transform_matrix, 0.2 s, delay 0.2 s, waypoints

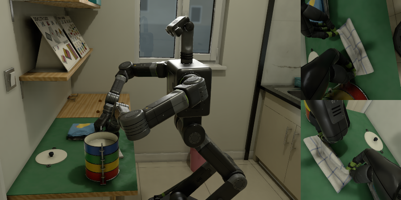R 432 -53 44, -14 5 -99, 74 67 -7, 0, tips 12 52 119, 21 54 126, 4 58 127, -12 47 122, -28 50 109. L 389 90 41, 0 47 -88, -50 77 41, 0, tips 14 -39 125, 21 -51 126, 3 -47 125, -13 -47 121, -28 -49 110. Base. Camera 371 1274 700, -13 -94 -31, -99 13 3
right matrix: -0.663 0.736 -0.136 0.432 0.737 0.674 0.048 -0.053 0.127 -0.069 -0.989 0.044; gripper: 0.000; thumb: 0.012 0.052 0.119; index: 0.021 0.054 0.126; middle: 0.004 0.058 0.127; ring: -0.012 0.047 0.122; little: -0.028 0.050 0.109
left matrix: -0.867 -0.498 0.001 0.389 -0.439 0.765 0.471 0.090 -0.235 0.408 -0.882 0.041; gripper: 0.000; thumb: 0.014 -0.039 0.125; index: 0.021 -0.051 0.126; middle: 0.003 -0.047 0.125; ring: -0.013 -0.047 0.121; little: -0.028 -0.049 0.110
base: 0.000 0.000 0.000

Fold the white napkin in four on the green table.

right matrix: -0.663 0.736 -0.133 0.416 0.737 0.674 0.050 -0.056 0.127 -0.065 -0.990 0.069; thumb: 0.019 0.070 0.109; index: 0.020 0.035 0.117; middle: 0.004 0.046 0.121; little: -0.028 0.051 0.109
left matrix: -0.861 -0.509 0.005 0.378 -0.447 0.761 0.470 0.082 -0.243 0.403 -0.883 0.066; thumb: 0.019 -0.070 0.110; index: 0.019 -0.032 0.117; middle: 0.005 -0.040 0.121; ring: -0.012 -0.047 0.122
